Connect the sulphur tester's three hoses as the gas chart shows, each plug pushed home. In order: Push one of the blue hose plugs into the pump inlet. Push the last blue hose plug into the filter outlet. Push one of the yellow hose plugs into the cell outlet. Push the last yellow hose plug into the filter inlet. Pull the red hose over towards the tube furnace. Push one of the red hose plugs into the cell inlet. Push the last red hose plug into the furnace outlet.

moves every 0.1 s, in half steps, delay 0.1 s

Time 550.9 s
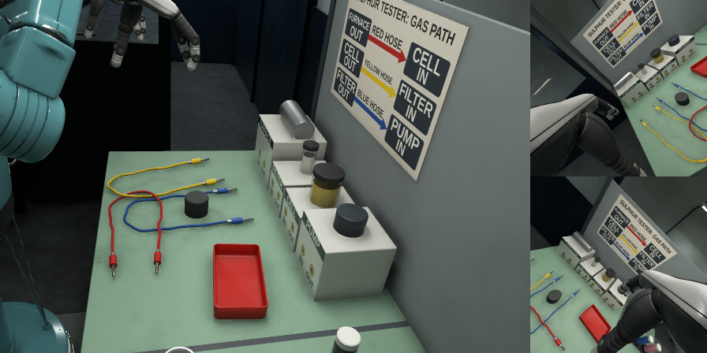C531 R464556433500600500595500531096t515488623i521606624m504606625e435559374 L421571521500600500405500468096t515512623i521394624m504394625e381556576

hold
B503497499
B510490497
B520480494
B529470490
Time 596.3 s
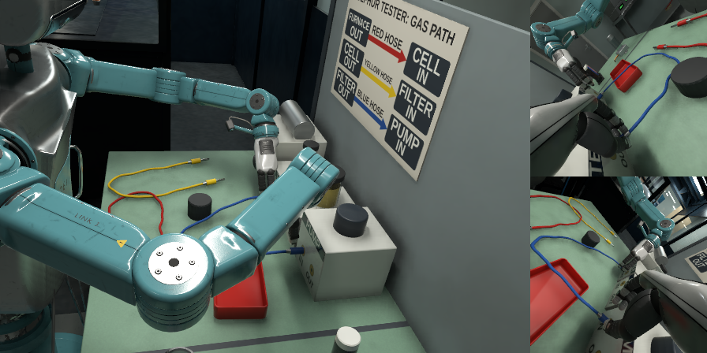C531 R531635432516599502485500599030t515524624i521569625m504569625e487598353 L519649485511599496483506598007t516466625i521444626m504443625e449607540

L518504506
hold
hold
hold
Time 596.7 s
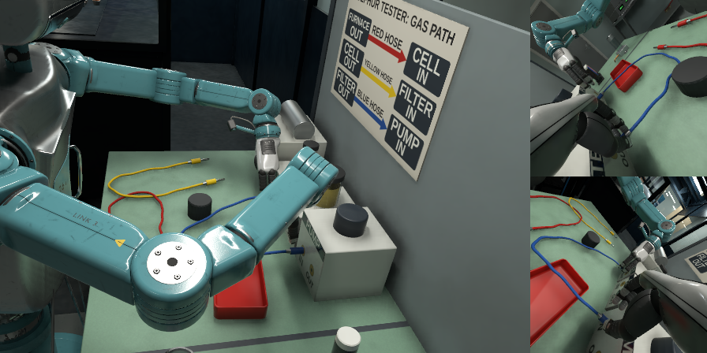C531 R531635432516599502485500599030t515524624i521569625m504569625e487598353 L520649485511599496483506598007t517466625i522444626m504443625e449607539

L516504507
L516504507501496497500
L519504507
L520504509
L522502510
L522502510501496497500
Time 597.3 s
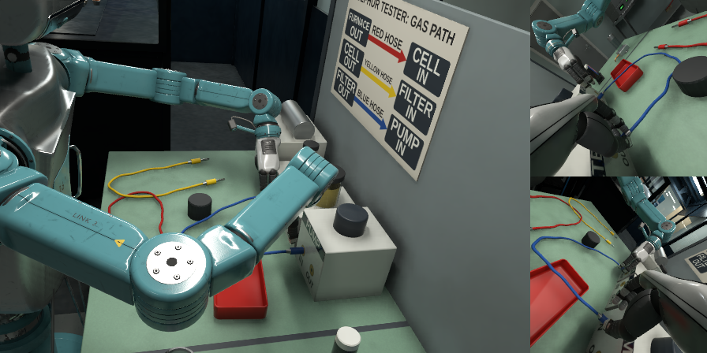C531 R531635432516599502485500599030t515524624i521569625m504569625e487598353 L520649485511599496483506598007t517466625i522444626m504443625e450606538

hold
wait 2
L510502505501498497500
hold
hold
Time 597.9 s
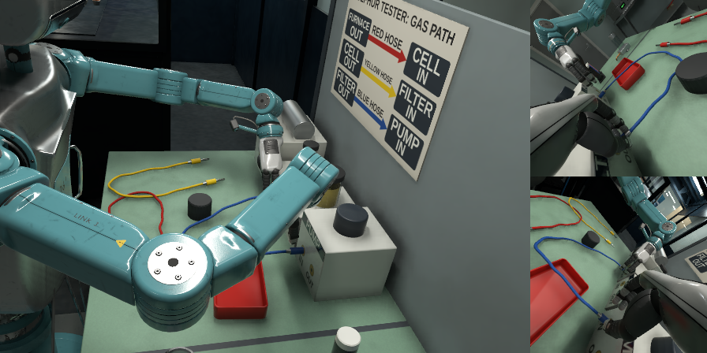C531 R531635432516599502485500599030t515524624i521569625m504569625e487598353 L522649486511599496482506598007t517466625i522444626m504443625e450606538

L511504507
L514504508t501482493
L516502507
L519502507
L517502508
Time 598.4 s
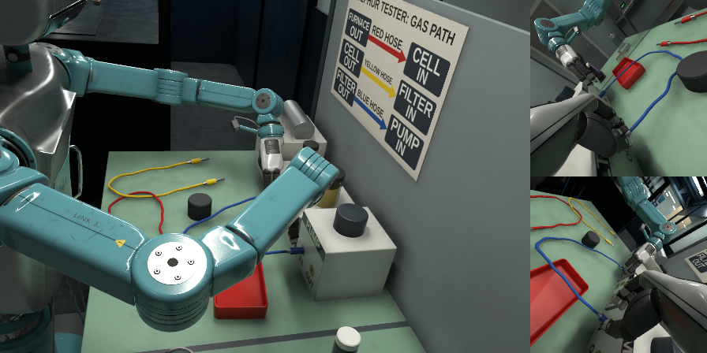C531 R531635432516599502485500599030t515524624i521569625m504569625e487598353 L523649486511599496482506598007t517465624i522444626m504443625e451606537

L517502508
hold
hold
L511502507
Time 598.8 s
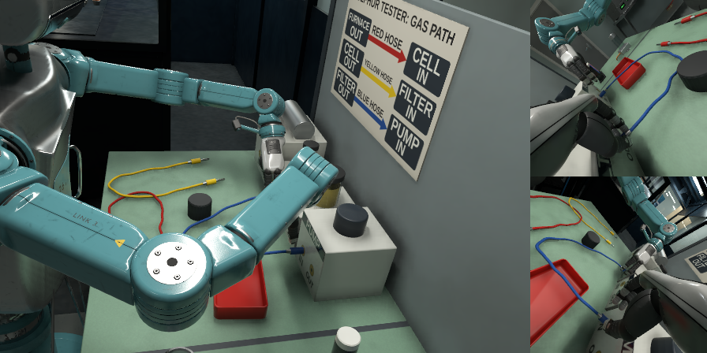C531 R531635432516599502485500599030t515524624i521569625m504569625e487598353 L523649486511599496482506598007t518465624i523444626m504443625e451606537

L508502505
L503502505
L498502504
L494502501
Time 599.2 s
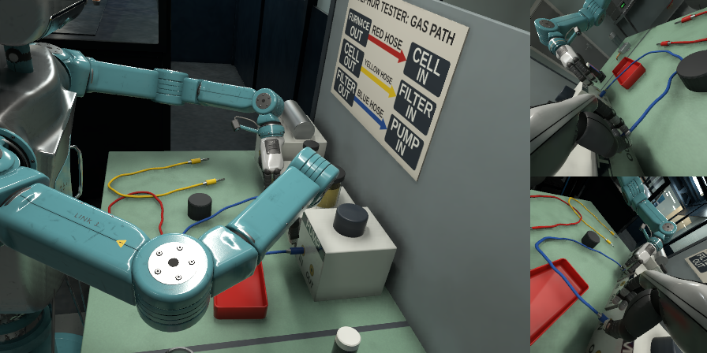C531 R531635432516599502485500599030t515524624i521569625m504569625e487598353 L522649486512599496482506598006t517465624i522444626m503443625e450606538

L493502500
L493502500t501485495i498512495
Lt501483494i498513495
hold
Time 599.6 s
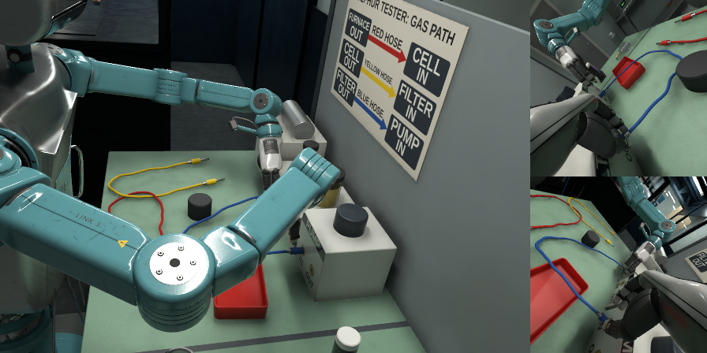C531 R532635432516599502485500599030t515524624i521569625m504569625e487598353 L522649486513599497481506598007t515465624i521444626m503443626e449607539

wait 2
Lt502484495i500511496m501505498
Lt502494498i500502498m501499499
Lt501505500i501489501m500492500
Lt501509500i500487500m500491500
Lt501510500i500489499m500491500
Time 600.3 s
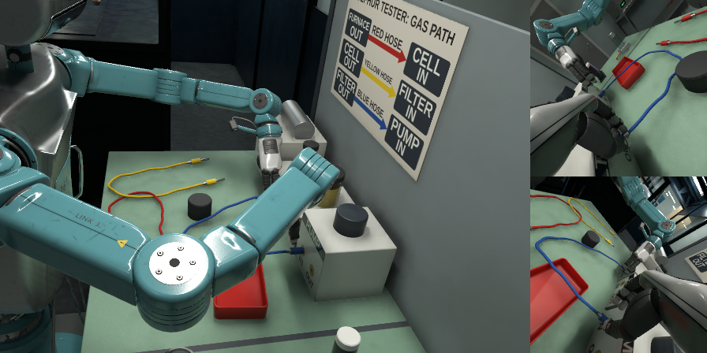C531 R531635432516599502485500599030t515524624i521569625m504569625e487598353 L521649486512599497481506598014t515467624i521439626m504438625e449607539

Lt500506500i500495499m500495500
Li500499500m500498500
hold
hold
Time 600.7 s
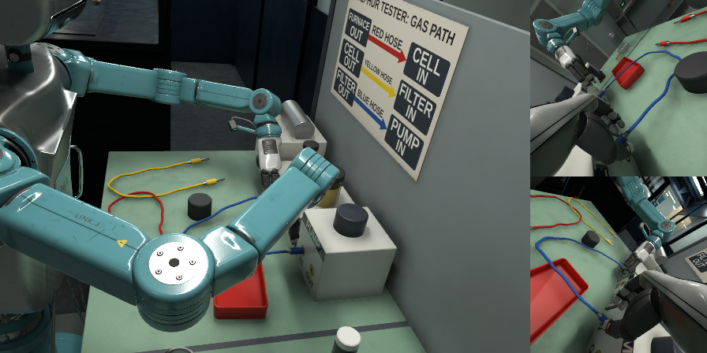C531 R531635432516599502485500599030t515524624i521569625m504569625e487598353 L521649486512599497481506598028t515475624i521432626m504431625e449607539

hold
Rt500501500i500499500 L497482499
Rt500506499i500496499m500498499 L496464498
Rt500501500i500499500m500499500 L493456500e500474512
R497498499t500505499i500496499m500498499 L487458501500498500500
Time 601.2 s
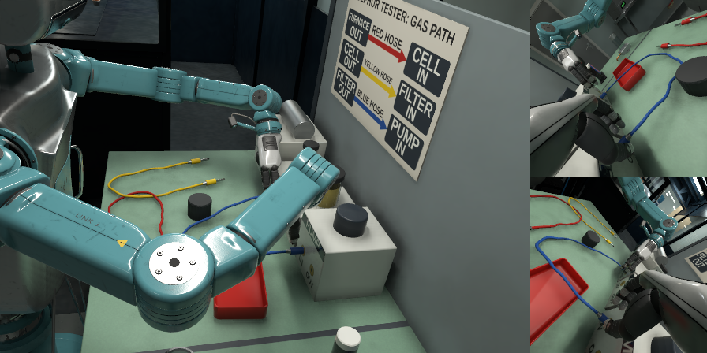C531 R531635432516599502485500599026t515527624i521567625m504568625e487598353 L521644486512599497481506598028t515475624i521432626m504431625e449604540

R484492505500498500500t500498501i500501501m500500501 L473460514500494500500
R470484512502494499500 L460464527500492500500
R459484521502492499500 L448470541500488500500
R458486528501492502500 L440478548500486500500
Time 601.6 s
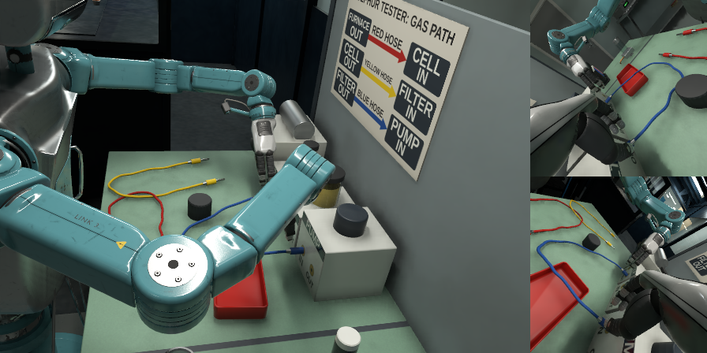C531 R527633433516599503482500598027t515526624i521568626m504568626e487598352 L514636490513599498477505597028t515475624i521432626m504431625e442601549

R458492539501492502500 L439486554500486500500
R457494549501492502500 L442492554500486500500
R458498558501492502500e512494530 L442494559500484500500
R456498566501490502500 L443492560500484500500
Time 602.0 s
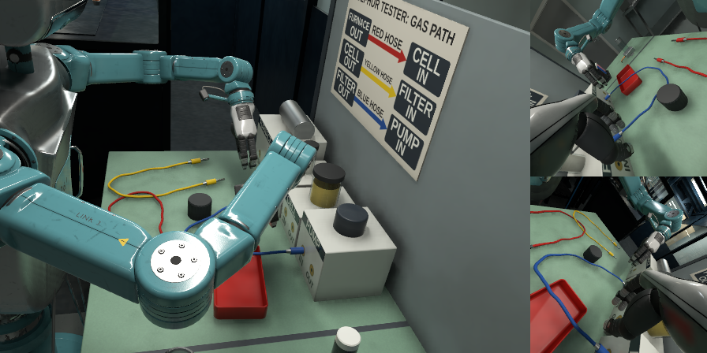C531 R518631442515599505477499597028t515525625i521568626m504568626e488598356 L502633501514599499466505594028t515475624i521432626m504431625e427600561

R454498575500490500500 L441492564500484500500e418482543
R453498580502490499500 L442494566500482500500
R453498585503490501500 L443496568502482499500
R453502587503490501500 L443498568502482499500
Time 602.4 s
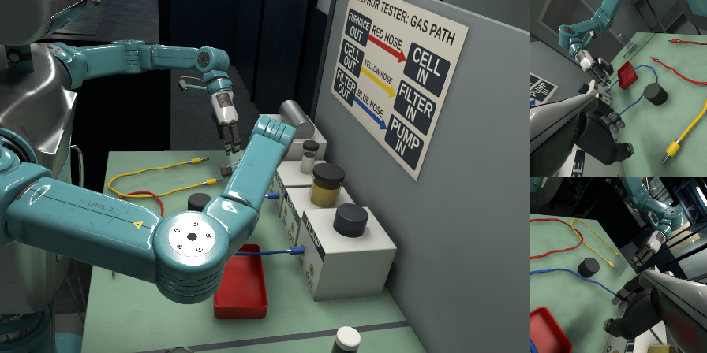C531 R509631458515599506470498595028t515525625i521568626m504568626e491597368 L489632514515599501455506589028t515475624i521432626m504431625e409597569

R454502589503488501500 L445498567500484500500
R453500587503488501500 L447500563500484500500
R448504588503486501500e498496578 L449502559500484500500
R446508589503484501500 L452506555500484500500
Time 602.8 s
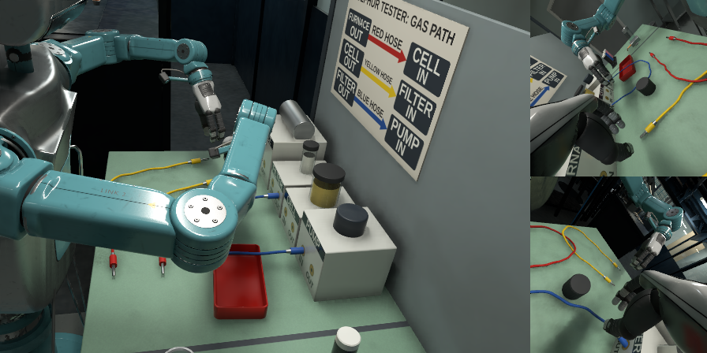C531 R499631477513599509462497593028t515525625i521568626m504568626e492597384 L478632528515599504444506583028t515475624i521432626m504431625e391592572

R447512586502482499500 L455510553500484500500
R449518582503482501500 L457514549500486500500
R454522575503486501500 L462514545502488499500
R462522568503488501500e483498564 L464514541502488499500
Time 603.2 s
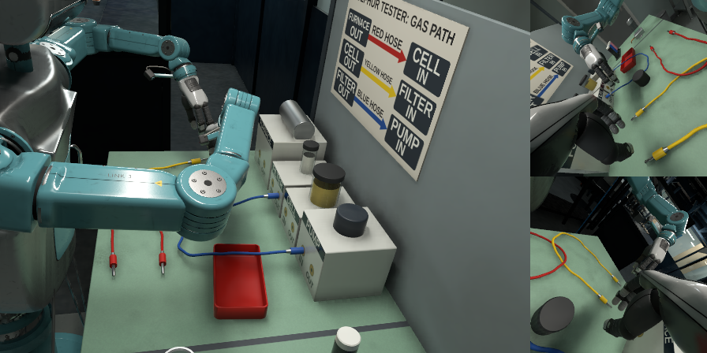C531 R488634494511599511451496587028t515525625i521568626m504568626e488599401 L468634539515599505435506576028t515475624i521432626m504431625e377587571

R470522558502492499500e486484553 L469514538500488500500
R478524549e485484544 L474514530501490502500
R486532539e486494534 L485508518
R491542531
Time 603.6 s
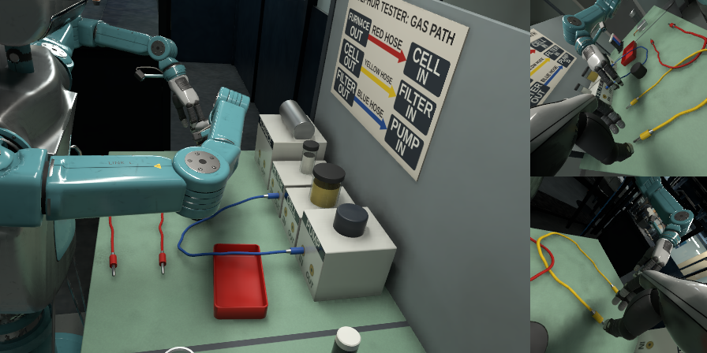C531 R482639506511599512447495585028t515525625i521568626m504568626e485597411 L462636546515599508430505571028t515475624i521432626m504431625e370584570

R493548523
R494544518
R498526508
R499510503
